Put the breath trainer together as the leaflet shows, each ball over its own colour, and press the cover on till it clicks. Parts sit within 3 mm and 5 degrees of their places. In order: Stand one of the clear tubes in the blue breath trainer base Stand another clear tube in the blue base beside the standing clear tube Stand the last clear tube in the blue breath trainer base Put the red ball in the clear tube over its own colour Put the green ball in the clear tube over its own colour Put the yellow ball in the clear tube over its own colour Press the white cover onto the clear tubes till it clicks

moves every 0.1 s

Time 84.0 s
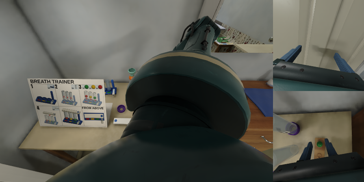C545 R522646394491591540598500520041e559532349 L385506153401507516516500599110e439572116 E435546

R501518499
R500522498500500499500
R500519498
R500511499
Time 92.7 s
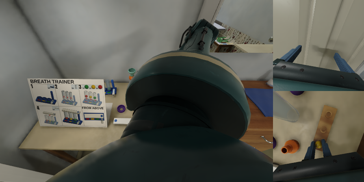C545 R520654368489597523589500545022e559534349 L385506153401507516516500599110e439572116 E435546

hold
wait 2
R497487500500500499500
R491473501
R476467503500500497500
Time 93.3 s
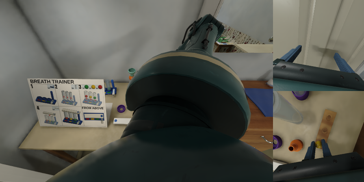C545 R518647368490597524590498544021e560530348 L385506153401507516516500599110e439572116 E435546

R463467505500500497500
R458463504500498500500
R459458503501497505500
R462456503502496510500
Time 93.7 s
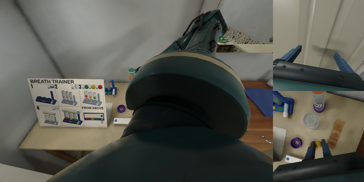C545 R500631370487596524588500547021e562527347 L385506153401507516516500599110e439572116 E435546

R463456508502495513500
R468465523502494514500
R472474538502494514500
R469477539504493513500
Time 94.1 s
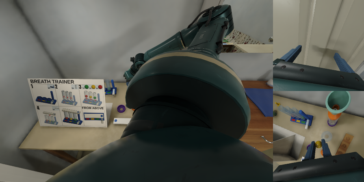C545 R487617380467591525583515554021e564524345 L385506153401507516516500599110e439572116 E435546

R462476531505492510500
R454484523505493505500
R448497520505495500500
R446507518505497497500
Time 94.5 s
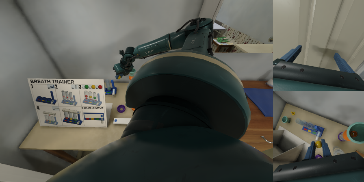C545 R467612390459587527576516563021e557533350 L385506153401507516516500599110e439572116 E435546

R447510517505498495500
R448512516504498495500
R450515515504499494500e449537510
R452518515504499494500e446530506
